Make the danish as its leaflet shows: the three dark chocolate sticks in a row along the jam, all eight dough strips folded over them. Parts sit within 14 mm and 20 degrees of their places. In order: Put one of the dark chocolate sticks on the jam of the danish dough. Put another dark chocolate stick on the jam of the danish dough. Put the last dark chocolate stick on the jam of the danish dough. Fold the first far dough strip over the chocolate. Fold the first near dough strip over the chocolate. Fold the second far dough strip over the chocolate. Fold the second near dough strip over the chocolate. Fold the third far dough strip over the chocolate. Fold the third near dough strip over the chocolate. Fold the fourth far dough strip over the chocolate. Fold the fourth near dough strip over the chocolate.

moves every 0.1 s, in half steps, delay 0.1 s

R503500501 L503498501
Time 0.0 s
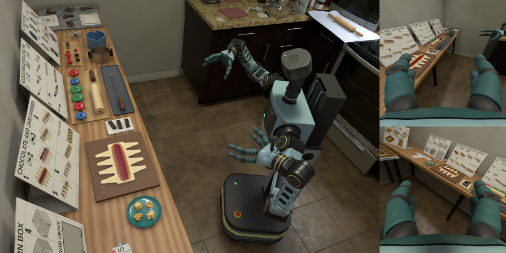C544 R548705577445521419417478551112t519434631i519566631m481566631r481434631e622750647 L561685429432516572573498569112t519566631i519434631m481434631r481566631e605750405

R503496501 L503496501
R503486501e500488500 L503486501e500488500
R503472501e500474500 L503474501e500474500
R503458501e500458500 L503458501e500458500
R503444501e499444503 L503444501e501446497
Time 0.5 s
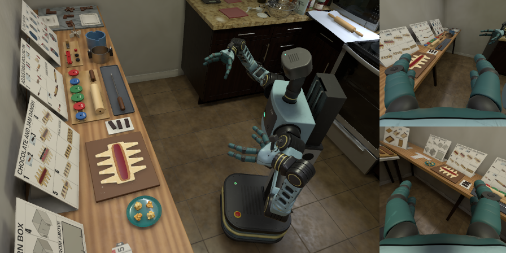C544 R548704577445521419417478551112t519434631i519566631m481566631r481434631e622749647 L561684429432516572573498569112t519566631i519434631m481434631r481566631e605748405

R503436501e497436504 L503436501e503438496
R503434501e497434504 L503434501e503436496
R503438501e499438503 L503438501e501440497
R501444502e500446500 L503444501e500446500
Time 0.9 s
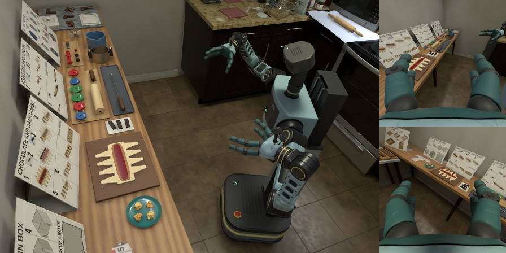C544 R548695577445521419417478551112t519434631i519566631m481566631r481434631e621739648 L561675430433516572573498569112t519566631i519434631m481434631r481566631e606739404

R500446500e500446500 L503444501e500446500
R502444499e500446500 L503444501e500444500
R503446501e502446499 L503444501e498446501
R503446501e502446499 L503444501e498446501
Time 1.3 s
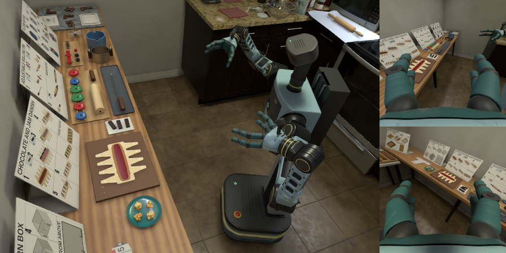C544 R548686577445521419417478551112t519434631i519566631m481566631r481434631e621730648 L561666430432516572573498569112t519566631i519434631m481434631r481566631e606730404

R503442501e500444500 L503442501e500444500
R503442501e500444500 L503442501e500444500
R503442501e500444500 L503442501e500444500
R503444501e500444500 L503442501e500444500
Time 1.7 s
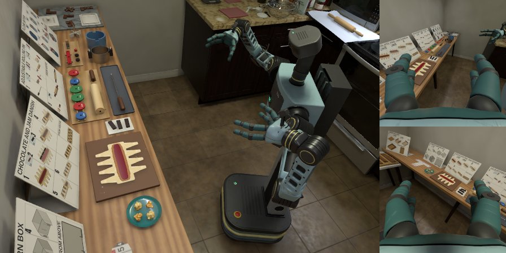C544 R548676577445521419417478551112t519434631i519566631m481566631r481434631e621721648 L561656430432516572573498569112t519566631i519434631m481434631r481566631e606721404

R503446501e500446500 L503444501e500446500
R503446501e500448500 L503446501e500448500
R503454501e501454497 L503454501e497456504
R503464501e502466495 L503466501e497466506
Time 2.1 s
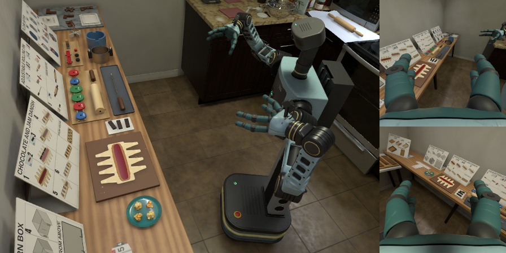C544 R548667577445521419417478551112t519434631i519566631m481566631r481434631e621713648 L561647430432516572573498569112t519566631i519434631m481434631r481566631e606713404

hold
hold
hold
hold
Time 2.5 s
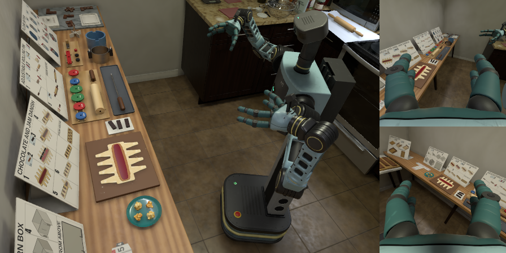C544 R548663577445521419417478551112t519434631i519566631m481566631r481434631e622709647 L561643429432516572573498569112t519566631i519434631m481434631r481566631e605709405

hold
B505498504
B512494511
B521489518
B529485525
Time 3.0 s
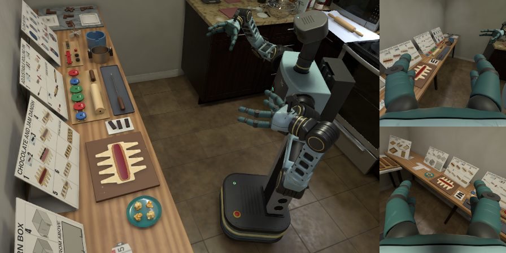C544 R547662576446521419416478550112t519434631i519566631m481566631r481434631e618709648 L562643429431516571572498570112t519566631i519434631m481434631r481566631e605708406

B538481531
B545478537
B550475543
B555473547
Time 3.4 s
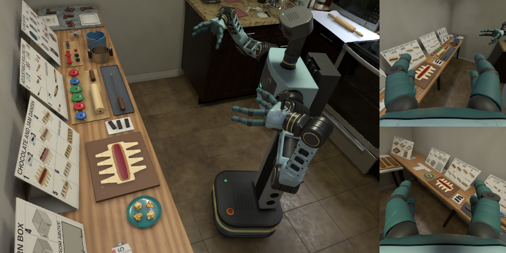C544 R527663575453521414412478543112t519434631i519566631m481566631r481434631e593709653 L555643430426516565565498576112t519566631i519434631m481434631r481566631e601708410

B560471551
B563470553
B565470555
B565469555
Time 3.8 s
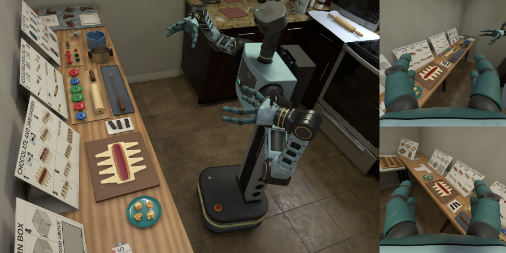C544 R497663570466521408407478530112t519434631i519566631m481566631r481434631e550709656 L545643431417516553554498584112t519566631i519434631m481434631r481566631e593708417

B565469554
B563470553
B560472551
B555474547
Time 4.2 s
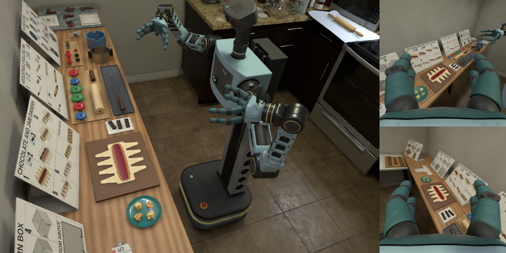C544 R464663559481521404403478515112t519434631i519566631m481566631r481434631e504709653 L533643429410516540540498592112t519566631i519434631m481434631r481566631e584708424

B550476542
B544478537
B537481532
B530485526
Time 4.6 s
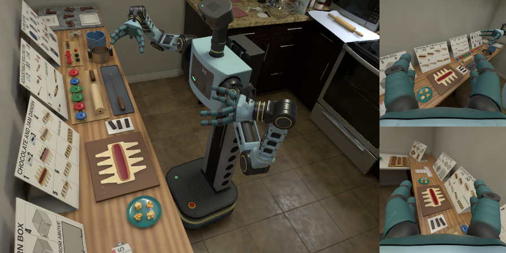C544 R440663546493521403402478502112t519434631i519566631m481566631r481434631e468709645 L525643426405516528528498596112t519566631i519434631m481434631r481566631e576708427

B522489518
B513493511
hold
hold
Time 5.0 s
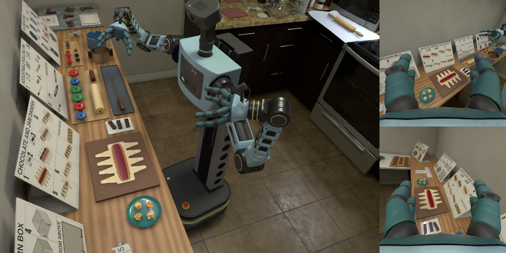C544 R429663540498521402402478497112t519434631i519566631m481566631r481434631e451709639 L521643425404517523523498597112t519566631i519434631m481434631r481566631e572708429

hold
hold
hold
hold
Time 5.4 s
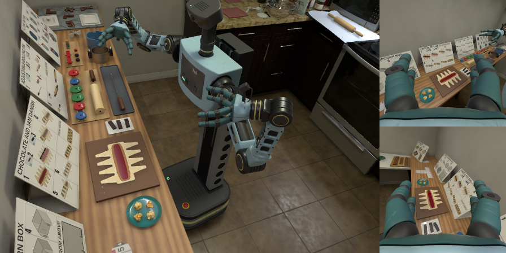C544 R430663540499521402403478496112t519434631i519566631m481566631r481434631e451709639 L523643425404516522522498597112t519566631i519434631m481434631r481566631e572708429

L501498502
hold
hold
hold
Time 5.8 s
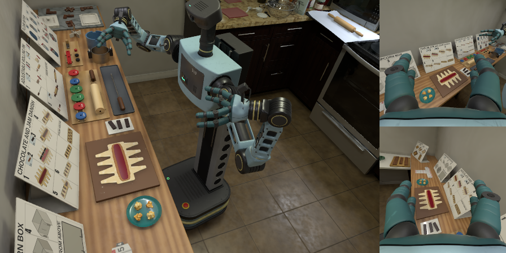C544 R429663540499521402403478496112t519434631i519566631m481566631r481434631e451709639 L522643425404516522522498597112t519566631i519434631m481434631r481566631e572708429

hold
hold
hold
hold
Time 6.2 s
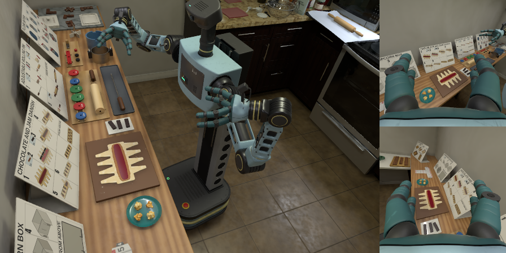C544 R429663540499521402402478496112t519434631i519566631m481566631r481434631e451709639 L522643424404516522522498597112t519566631i519434631m481434631r481566631e572708429

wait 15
R501526497504496500500t500508500i500492500m500492500r500508500 L497498504508504502500t500492500i500509500m500509500r500491500
R500558491510494497500t500512500i500488500m500488500r500512500 L493498504518508504500t500488500i500512500m500512500r500488500
R498600480518488495500t500511500 L483498507538514507500t500488500i500512500m500512500r500488500
R497630474524486494500t500511499i500489499m500489499r500511499 L474498507558522510500t500489500i500511500m500511500r500489500
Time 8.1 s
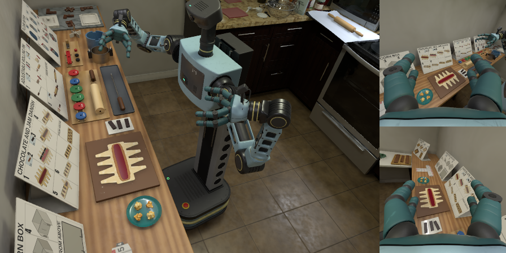C544 R429668539501524403402479494098t519443631i519558632m481558632r481442632e452710639 L521643425404514525525493597099t519557631i519442631m481442631r481558631e572709429

R498652471528482494500t500511500i500489500m500489500r500511500 L465500507582530513500t500489500i500511500m500511500r500489500
R499664469531482495500t500511495i500489497m500489497r500511497 L459500508602538513500t500489495i500511497m500511497r500489497
R499668469533480494500t500513488i500488490m500488490r500512490 L458502507615544511500t500489489i500511491m500511491r500489491
R499670469533480494500t500517482i500486485m500486485r500514485 L458502507621548505500t500483482i500513485m500513485r500487485
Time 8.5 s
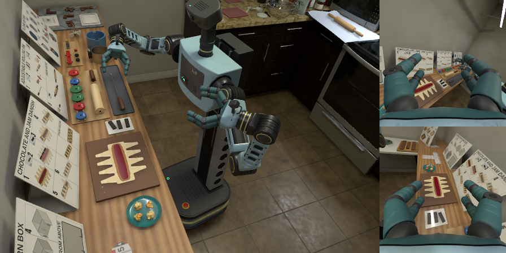C544 R429689534510536407403483483076t519455631i519547631m481547631r481453631e454715638 L516642426408497540538461584076t519545631i519453631m481453631r481547631e567715431

R500672470535480493500t500514484i500485483m500485483r500515483 L461506503623550500500t500486484i500515483m500515483r500485483
R498672471533482494500t500510489i500487487m500487487r500513487 L462508500625552496500t500489488i500513486m500513486r500487486
R500668470533482494500t500508494i500490490m500490490r500510490 L462510498623554492500t500492494i500510490m500510490r500490490
R502662470531484495500t500503497i500492494m500492494r500508494 L463512495622556491500t500497497i500508494m500508494r500492494
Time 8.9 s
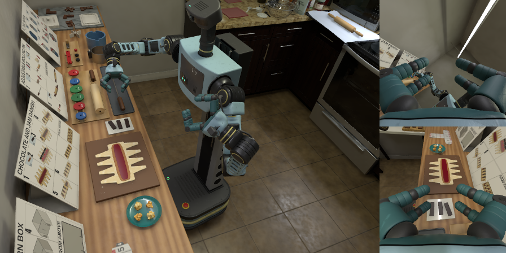C544 R428720528523552418405493469039t519473611i519529613m481529613r481471613e453716636 L509643427423460550555419520040t519527611i519471613m481471613r481529613e561727438

R505650468525486496500t500503498i500498497m500498497r500502497 L466516491621558489500t500497498i500503497m500503497r500497497
R509636466517492498500t500501500i500497499m500497499r500503499 L466520487620558487500i500503499m500503499r500497499
R511612469t500503499i500498499m500498499r500502499 L466524484620560487500t500497498i500503498m500503498r500497498
R512584475t500500501i500500499m500500499r500500499 L465526482619560485500t500500501i500500499m500500499r500500499
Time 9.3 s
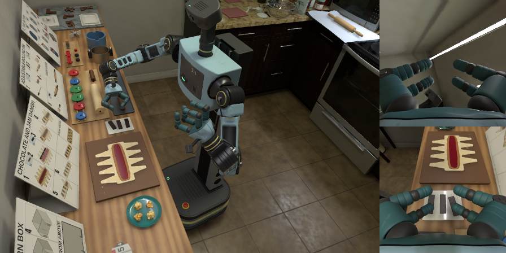C544 R429744523531561427408500461031t519477609i519524609m481524609r481476609e451722629 L503645425433435537544426449031t519523609i519476609m481476609r481524609e559737448

R509552486t500501500i500499500m500499500r500501500 L464530481618560486500t500497500i500504498m500504498r500496498
R505526493t500499500 L463536477618560486500t500500501i500500501m500500501r500500501
L462542475616560487500i500500501m500500501r500500501
L460548476616558487500
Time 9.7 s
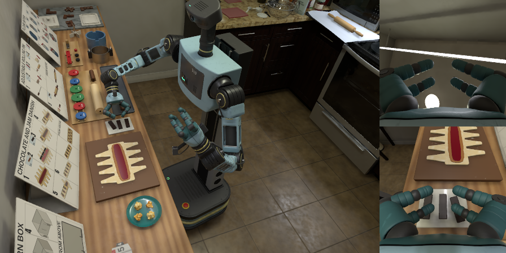C544 R430753521530562427408500461029t519478609i519523609m481523609r481477609e452726626 L498648421436425515518466408027t519521609i519478608m481478608r481522608e565743458

L459554474616558487500
L458560477616556487500
L458566477615554486500
L457572480615550486500
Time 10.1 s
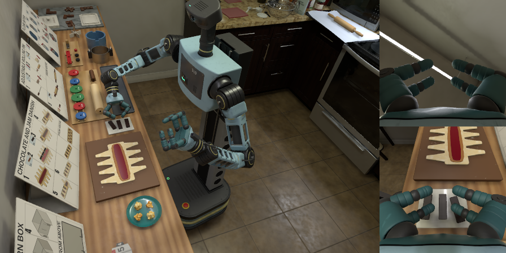C544 R430753520530562427408500462029t519477609i519522609m481522609r481478609e452726626 L491656416431428488486529405028t519522609i519477609m481477609r481523609e576742461

L458580482613546486500
L457586484614542484500
L458592489613540482500
L458596493613538482500
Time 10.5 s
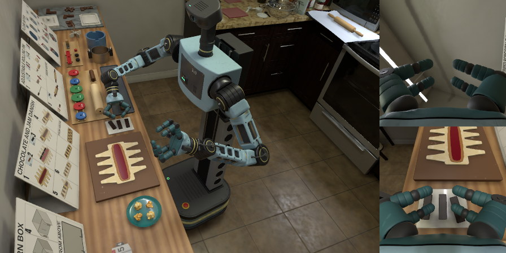C544 R430753520530562427408500462029t519477609i519522609m481522609r481478609e452726626 L483671412419451467469583454029t519522609i519477609m481477609r481523609e588734458

L461602499612532480500
L464606501612528476500
L468610508610524472500
L471612513611522470500
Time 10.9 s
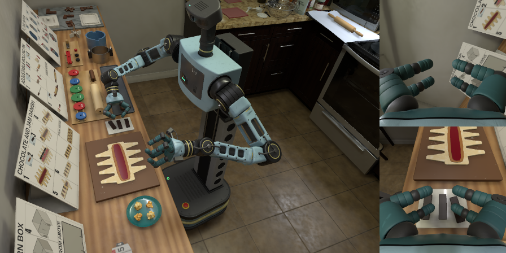C544 R430753520530562427408500462029t519477609i519522609m481522609r481478609e452726626 L476688411409483463475595517029t519522609i519477609m481477609r481523609e596722452

L476614520609518466500
L481614524610514463500
L488612529606510461500
L496606534603506460500
